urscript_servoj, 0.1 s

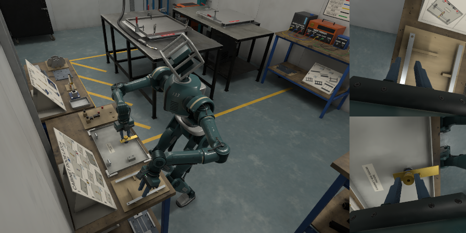R joints 81 14 -77 93 -99 102 167, 440 -5 57, 0 -1 -100, -100 1 0, 30. L joints 84 71 -81 96 -101 70 25, 534 408 67, 41 -1 -91, -2 -100 0, 31. Torso joints 338. Base. Camera 813 1014 1055, -46 -64 -62, -83 55 5
servoj([1.4125, 0.2486, -1.3404, 1.6188, -1.7218, 1.7729, 2.9220]) # right
rq_move(186) # right
servoj([1.4604, 1.2466, -1.4221, 1.6767, -1.7713, 1.2281, 0.4320]) # left
rq_move(183) # left
set_torso([0.338])
set_base([0.000, 0.000, 0.0000])

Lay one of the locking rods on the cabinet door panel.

servoj([1.4126, 0.2478, -1.3403, 1.6168, -1.7212, 1.7708, 2.9107]) # right
rq_move(168) # right
set_base([0.000, 0.000, 0.0002])
